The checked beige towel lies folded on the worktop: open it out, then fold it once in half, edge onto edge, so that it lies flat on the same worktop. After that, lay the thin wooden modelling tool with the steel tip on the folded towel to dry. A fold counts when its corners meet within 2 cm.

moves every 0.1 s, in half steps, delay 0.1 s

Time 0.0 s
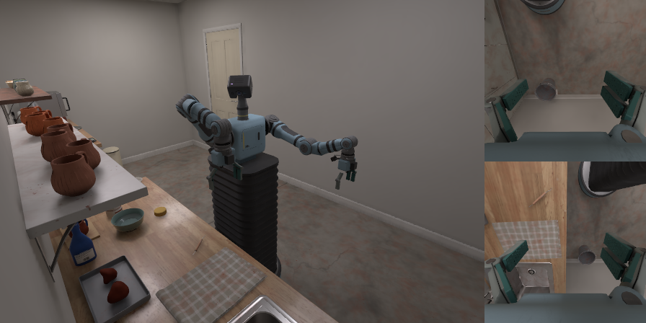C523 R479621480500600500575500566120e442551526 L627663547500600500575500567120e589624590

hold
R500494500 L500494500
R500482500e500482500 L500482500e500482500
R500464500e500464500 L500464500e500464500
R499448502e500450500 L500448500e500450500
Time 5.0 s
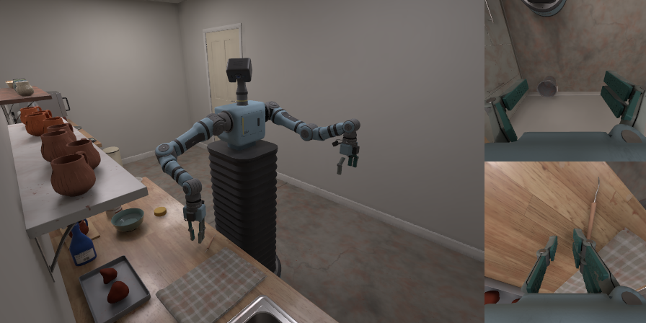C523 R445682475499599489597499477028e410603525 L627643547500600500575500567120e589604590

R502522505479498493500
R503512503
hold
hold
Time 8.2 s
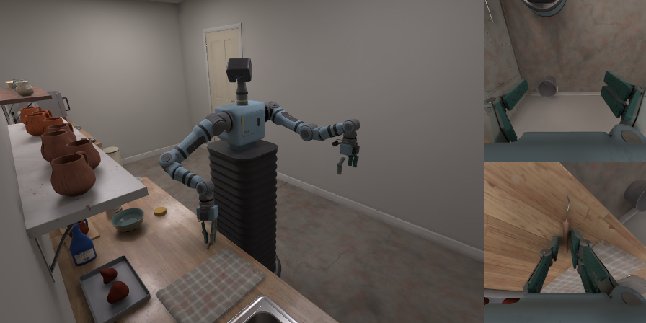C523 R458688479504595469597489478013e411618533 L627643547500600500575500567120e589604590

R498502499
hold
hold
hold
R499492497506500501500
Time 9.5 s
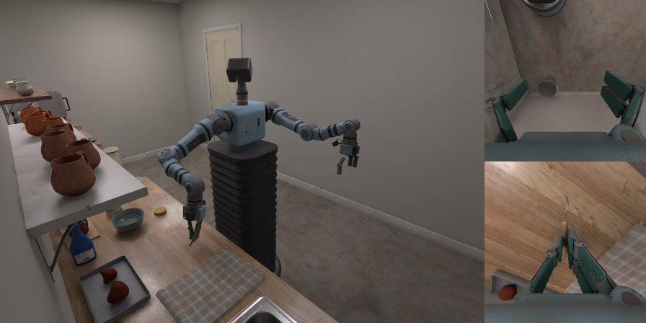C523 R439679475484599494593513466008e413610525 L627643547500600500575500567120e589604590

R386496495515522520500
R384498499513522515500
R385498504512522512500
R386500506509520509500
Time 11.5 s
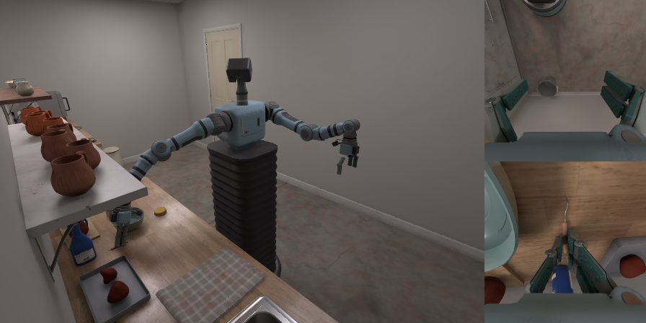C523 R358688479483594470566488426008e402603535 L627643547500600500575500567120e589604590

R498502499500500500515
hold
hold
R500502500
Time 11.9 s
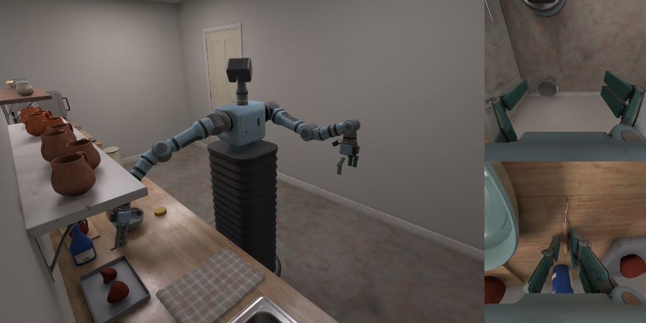C523 R358688479483594470566488426023e403604535 L627643547500600500575500566120e589604590

hold
hold
R503494499507500503500
R507488499515500505500
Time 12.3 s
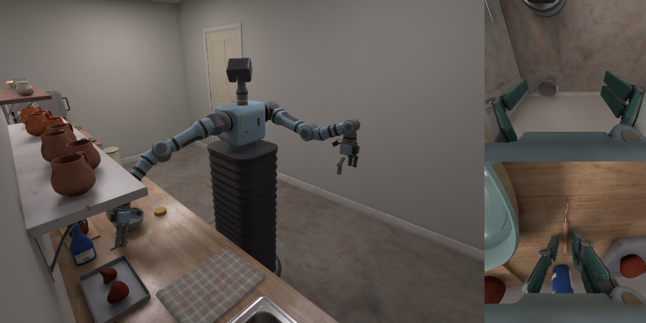C523 R358688479483594471566489426023e403604535 L627643547500600500575500567120e589604590

R516478498527498508500
R527472499534498508505
R549468493537494505500
R572468490538488499514
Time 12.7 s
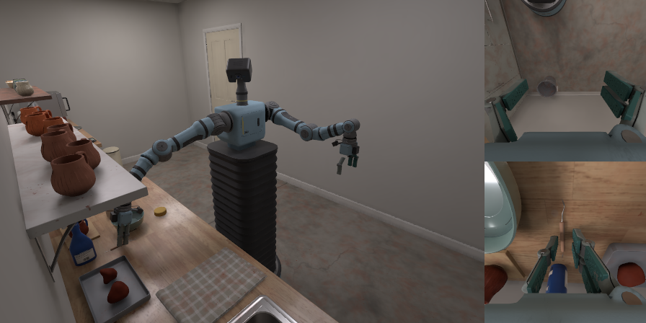C523 R362683479479597488567506426028e405601530 L627643547500600500575500567120e589604590

R591470488536482494500
R601474486531478490520
R610478483525476487500
R617480482523472484525
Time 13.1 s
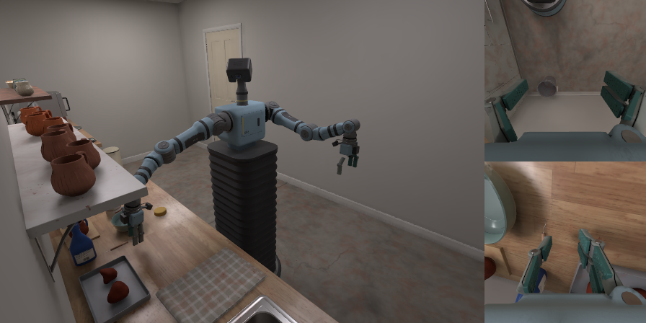C523 R380678475483598508577519439054e410601524 L627643547500600500575500567120e589604590

R619484478517470481500
R624486472512468479524
R623490465502468477500
R620494461493470475524
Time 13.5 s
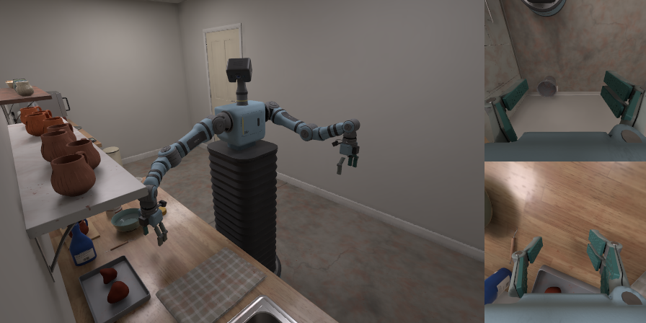C523 R404675470491598516589515458087e415605520 L627643547500600500575500567120e589604590

R620498457490468474500
R618500456487468475517
R618506452482470481500
R616514451477474488506
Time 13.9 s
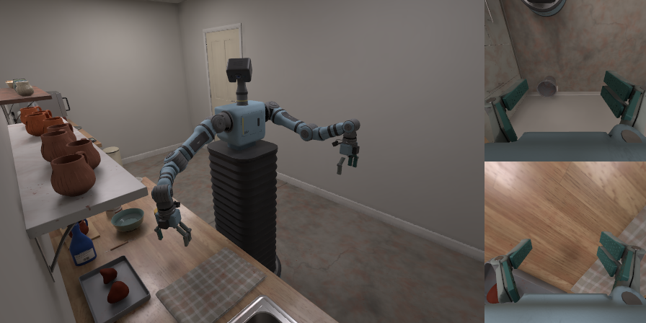C523 R427674461504600508598498478112e422611517 L627643547500600500575500567120e589604590

R613522447473476492500
R611528447469478495503
R607532447469480497500
R602536447472482499500
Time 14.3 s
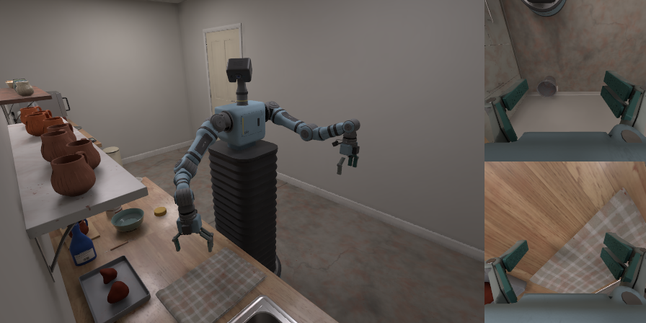C523 R450679451507599491600492495120e432619515 L627643547500600500575500567120e589604590

R584536454479486502500
R565536461486492507500
R547530473490496509500
R533524480492496508500
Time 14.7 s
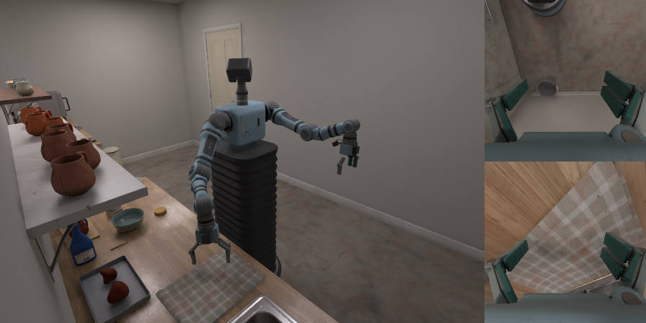C523 R465686442505598480600495504120e448624513 L627643547500600500575500567120e589604590

R518512488
hold
hold
hold
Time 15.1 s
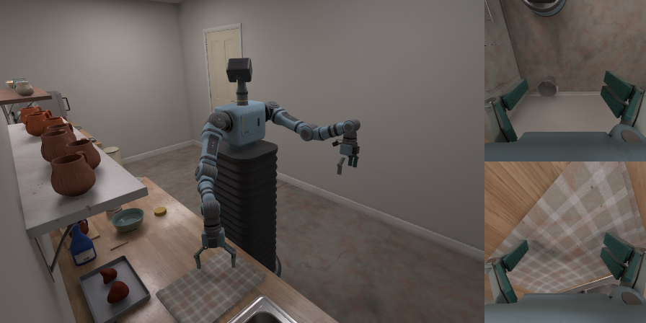C523 R468688440503597478600498506120e456624511 L627643547500600500575500567120e589604590

R500502500
R500506500
R500510500
R500510500
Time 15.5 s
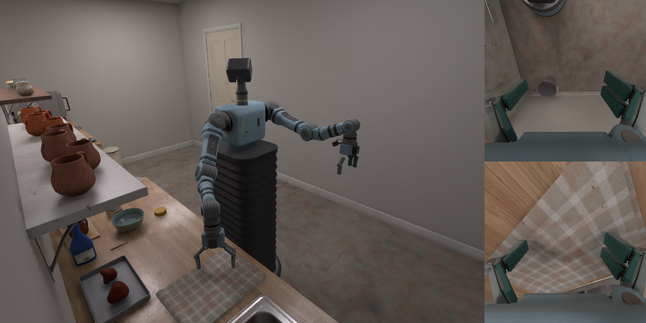C523 R468689440503597478600498506120e456624511 L627643547500600500575500567120e589604590

R500510500
R500512500
R500512500
R502512501
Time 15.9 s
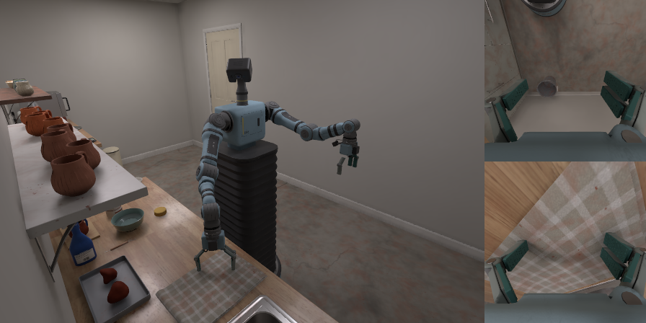C523 R468692440503597478600498506120e457624511 L627643547500600500575500567120e589604590

R500500500
R500498500
hold
hold
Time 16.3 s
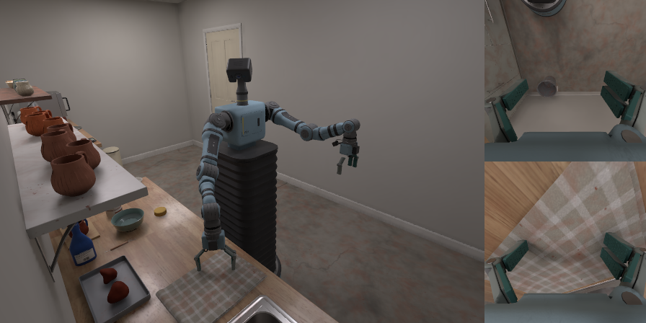C523 R468691440503597477600498506120e457624511 L627643547500600500575500567120e589604590

hold
hold
hold
R500504500
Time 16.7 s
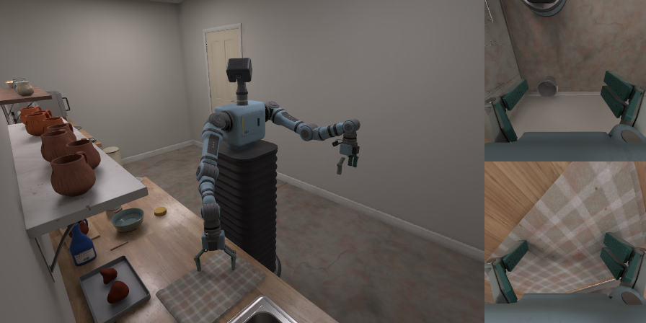C523 R468691440503597478600498506120e457624511 L627643547500600500575500567120e589604590

R499506502500502500500
R491506509
R482506521
R469506536
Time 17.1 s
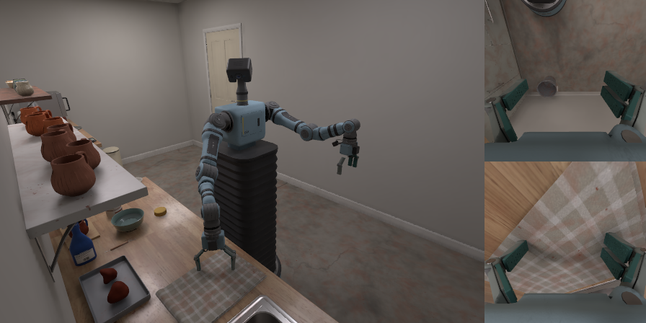C523 R468692441503597477600498505120e456624511 L627643547500600500575500567120e589604590

R459510548
R451512555
R451516557
R451518555
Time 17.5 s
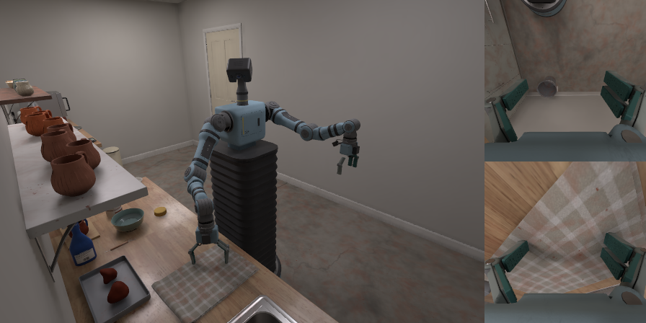C523 R460692450504597477600497505120e441630519 L627643548500600500575500567120e589604590

R451518555
R450518554
R451518551
R460518541
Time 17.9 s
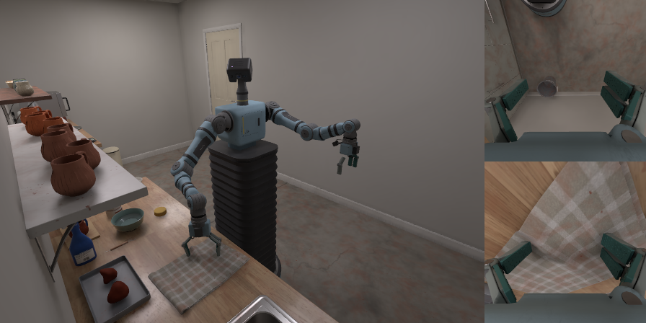C523 R451692461504597476600497505119e425627527 L627643548500600500575500567120e589604590

R472518529
R485516515
R490514507
hold
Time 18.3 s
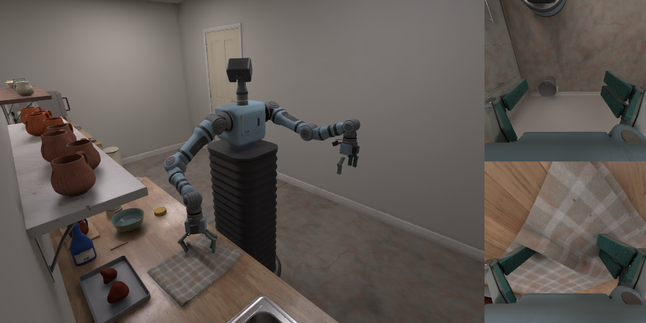C523 R447693466504597477600497505116e416622529 L627643548500600500575500567120e589604590

hold
R498492499
R498478499
R505456498
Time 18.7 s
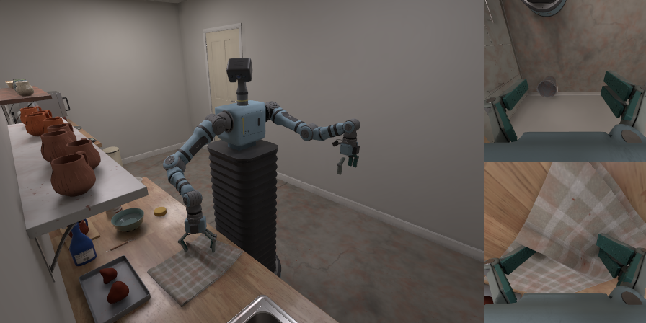C523 R447692466504597477600497505115e416621529 L627643548500600500575500567120e589604590

R514440498502504501489
R525448498503524499500
R525470498505534498500
R516490498503524497500
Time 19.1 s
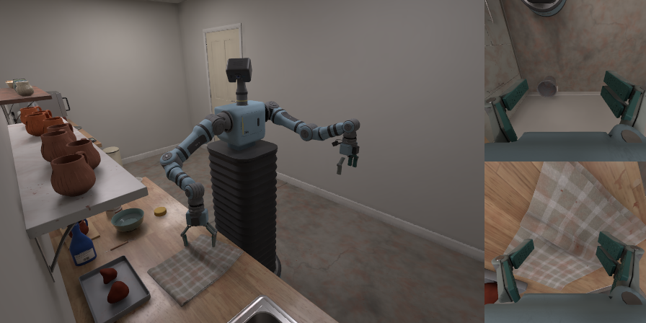C523 R450682466501598478600497494109e414615526 L627643547500600500575500567120e589604590

R505500498
hold
hold
R500498500
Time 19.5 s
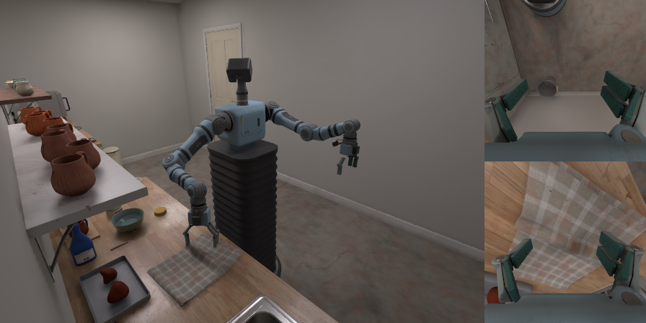C523 R451682465501598479599496488109e417617526 L627643547500600500575500567120e589604590

hold
R502500501500500500460
R504500500500506500460
R510500498503514499460
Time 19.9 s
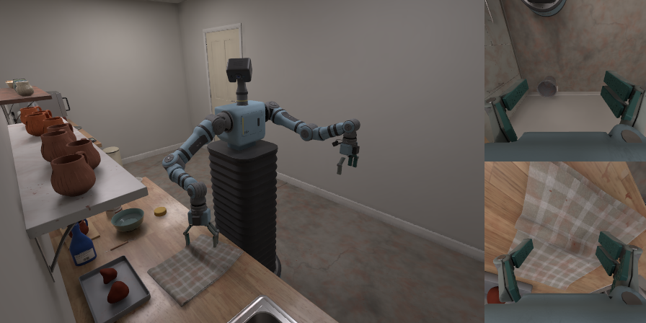C523 R452682465501598479599496487102e417617526 L627643547500600500575500567120e589604590

R519498496503528497460
R532498492506544496469
R542498490509554495500
R548498491510560493500
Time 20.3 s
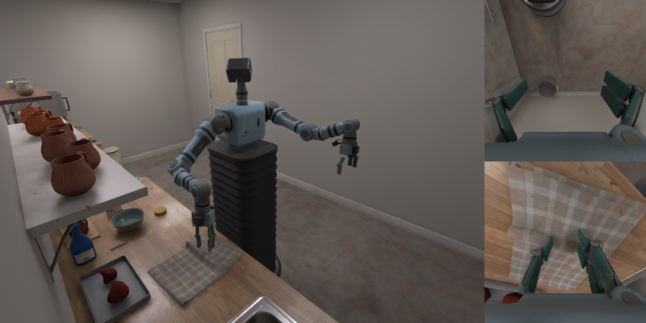C523 R456682464499599483593495464045e423623525 L627643547500600500575500567120e589604590

R551498490510564493500
R551498490509564495500
R551496490509566495500
R551496490509566495500
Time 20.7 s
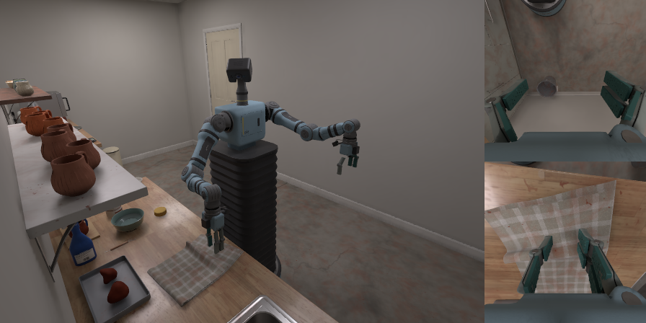C523 R466681462497600492568496427045e438629520 L627643547500600500575500567120e589604590

R546496490507562494500
R543498491507556494500
R534498493506544496500
R524498495503530497500
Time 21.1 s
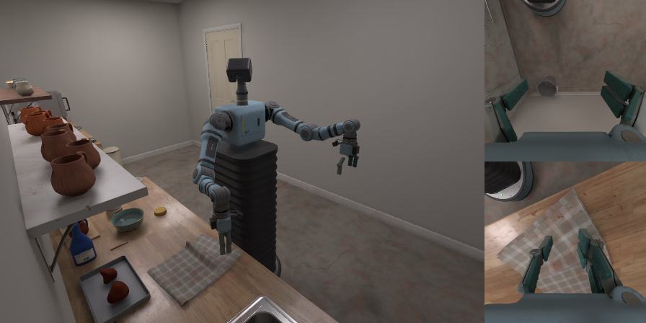C523 R476681460499600499531499405045e452629516 L627643547500600500575500567120e589604590

R512498497501516498500
hold
hold
hold
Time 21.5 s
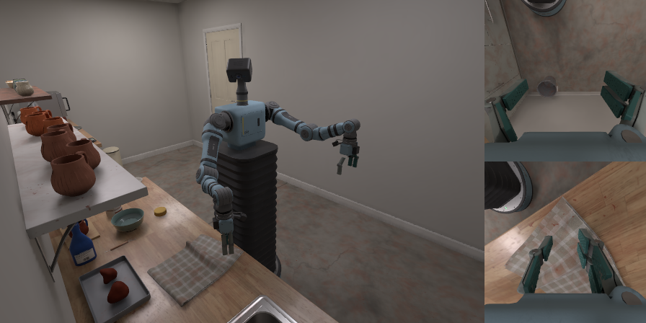C523 R478681459500600500521500402045e456628514 L627643547500600500575500567120e589604590

hold
R504514500498500499500
R507528499496500498500
R506536501
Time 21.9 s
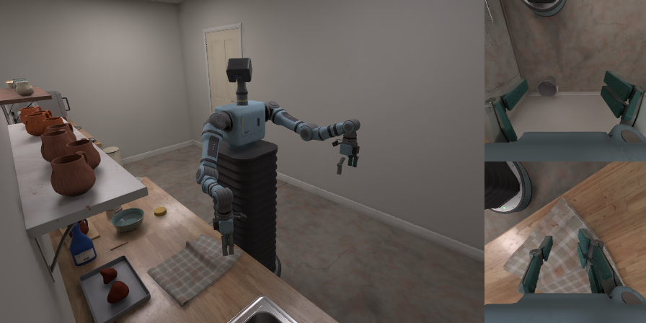C523 R478682459500600500521500402045e456629515 L627643547500600500575500567120e589604590

R503532499
R500520500
hold
hold
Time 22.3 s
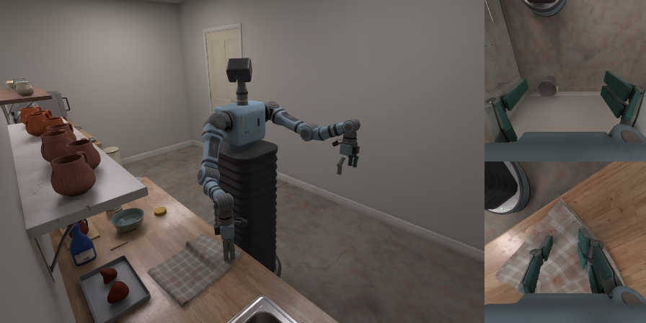C523 R479688459500600499521499402045e457630516 L627643547500600500575500567120e589604590

R500502500
hold
hold
hold
R500504500
hold
R500504500
hold
R500506500
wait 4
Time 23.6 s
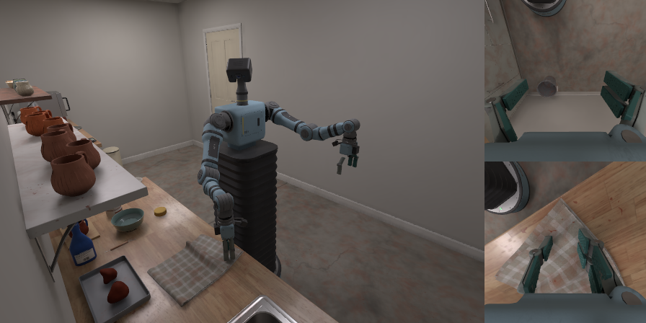C523 R479688459501600498521498402045e457630516 L627643548500600500575500567120e589604590

R500506500500502500490
R500506500500502500490
R500506500500500500490
R500506500500500500490
R500506500500500500490
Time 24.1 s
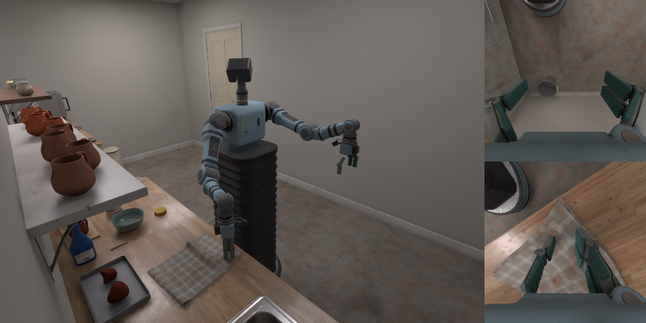C523 R479688459501600498521498402033e457630516 L627643548500600500575500567120e589604590

R500506500500500500490
R500506500500500500490
R499506502500500500491
R499506502502500501492
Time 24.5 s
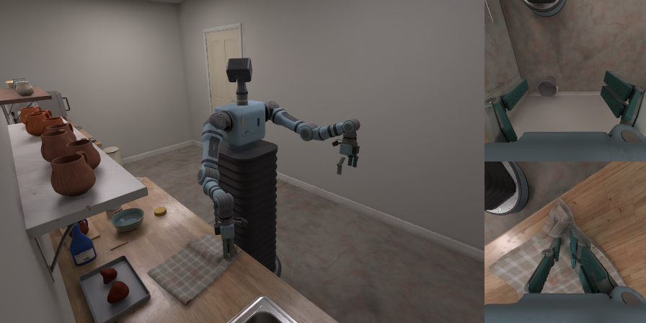C523 R479688459501600498521498402014e457630516 L627643548500600500575500567120e589604590

R499504502502500501495
R499504502
R499506502
hold
hold
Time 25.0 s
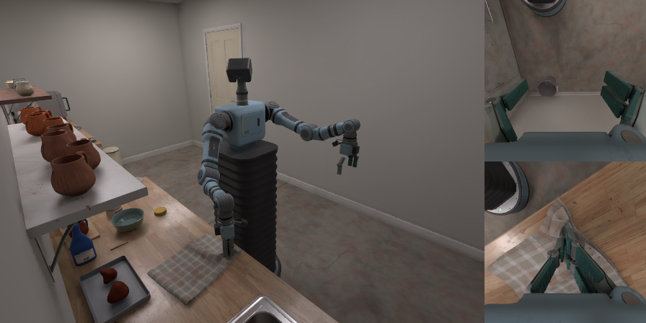C523 R479688459501600498521498402002e457630516 L627643547500600500575500567120e589604590

hold
hold
hold
R499506502
hold
hold
hold
hold
hold
hold
R499508502
hold
R499506502
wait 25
R498492499502500496500
R497482501502500495500
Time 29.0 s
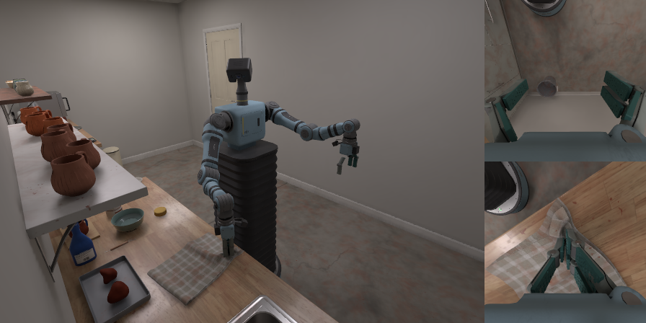C523 R479688459501600498521498402002e457630516 L627643548500600500575500567120e589604590

R497466501504500491500
R497452501506500487500
R497444501506500487500
R500442500506500487500
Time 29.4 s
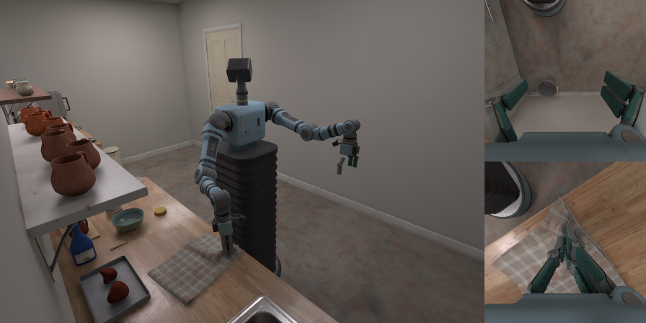C523 R479682459507600500521499402002e453628515 L627643547500600500575500567120e589604590

R502438501508500482500
R502432501510500474500
R503426503507500468500
R505420504508500466500
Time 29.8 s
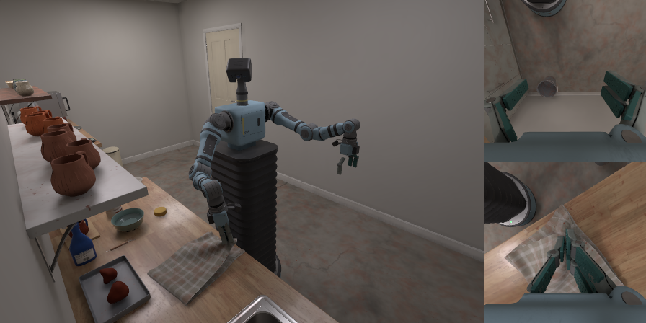C523 R479669459520598504520500402002e448623512 L627643547500600500575500567120e589604590

R505416504509500465500
R505420504508500466500
R505438504505500474500
R503456503504500482500
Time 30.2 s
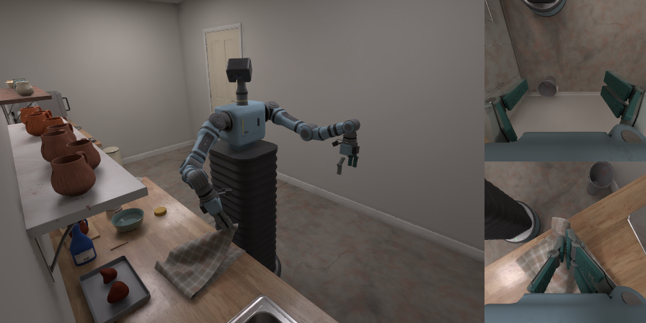C523 R480653459541591509520500402002e439616510 L627643547500600500575500567120e589604590

R504478502
R502492501502500495500
hold
hold
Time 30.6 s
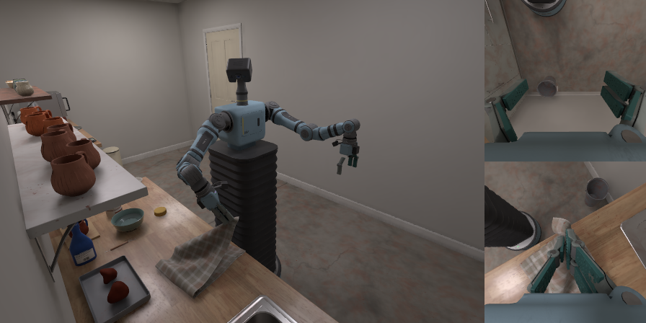C523 R480648460549587510520500402002e437613510 L627643547500600500575500567120e589604590

hold
hold
hold
hold
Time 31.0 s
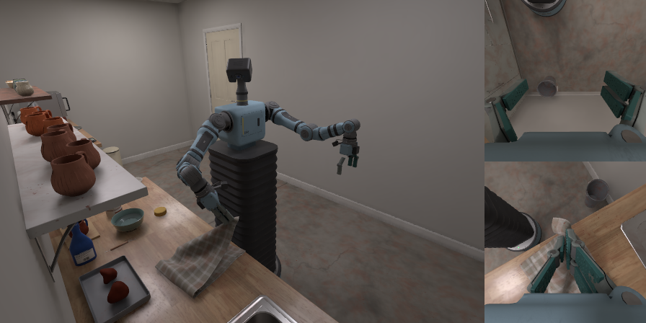C523 R480648460549587510520500402002e437613510 L627643547500600500575500567120e589604590

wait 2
R502488501501500498500 L503498499493496501500
R505474502501500492500 L503496497486492502496
R512454503502500486500 L506494496478488505500
R517438505504500480500 L506492496471482507494
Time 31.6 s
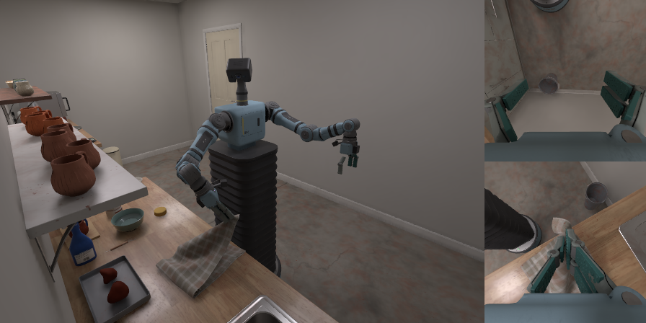C523 R481645460552585511520500402002e437612510 L627642547499600494572505569118e589606591

R519424506506498476500 L507492494467480510500
R521420507505498474500 L507492494467480510500
R522414505506500472500 L508492492465480509500
R524412506507500470500 L507492494465482509495
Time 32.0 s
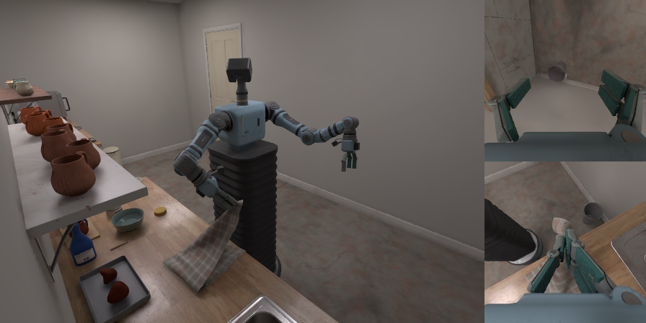C523 R485629461565575514521500402002e436608508 L628641545496596471561525575114e592612598

R525414509507500470500 L504492495465482509500
R526414510507500470500 L504492495467480510496
R528412510504500471500 L502492496468480512500
R530412511504498471500 L499492497469482515495
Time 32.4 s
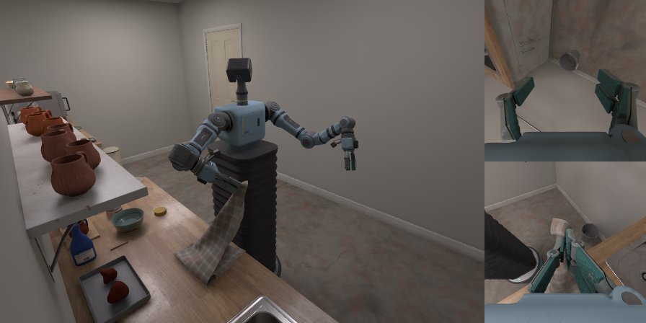C523 R490612462578560516520500402002e436603507 L629639544496586449549546574105e594621607

R532412512503498473500 L498494499470482517500
R536412512501498472500 L496494500471482520495
R538412513501498472500 L496494500471482522500
R539412515501498472500 L493492501471484522496
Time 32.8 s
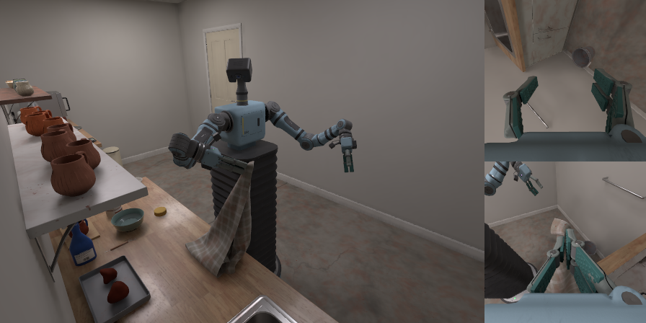C523 R497594465587545518521497402002e438600505 L629637544494573432532566568094e595627616

R538414517501498474500 L489492504471484522500
R540414518501498474500 L486494507471482520495
R539414520499498473500 L483496508471482520500
R539416520498498475500 L481496509472484523497
